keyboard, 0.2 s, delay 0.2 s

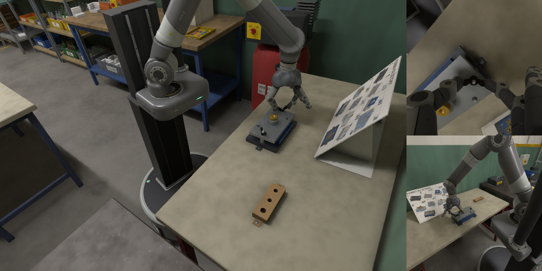R 283 632 872, 0 100 0, 99 0 12, 36, tips 0 -32 176, 30 103 174, 0 28 178, -30 103 173. Base. Camera 725, -7 66 75, 99 10 0

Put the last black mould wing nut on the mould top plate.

> d1 f1 s2 q14 z9 thumb 0 -3 0 index 0 -2 1 middle 0 3 0
